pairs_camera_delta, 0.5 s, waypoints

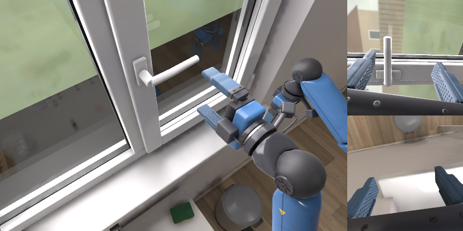R 373 -1 824, 1 55 84, -82 48 -30, 94. L 72 -46 485, -57 -62 54, -2 66 75, 94. Camera 1840, -1 -54 -84

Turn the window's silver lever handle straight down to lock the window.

R: position x=+0 y=+0 z=+0 | L: position x=+2 y=-23 z=-18 rotation rx=+8.5 ry=+1.6 rz=-0.9
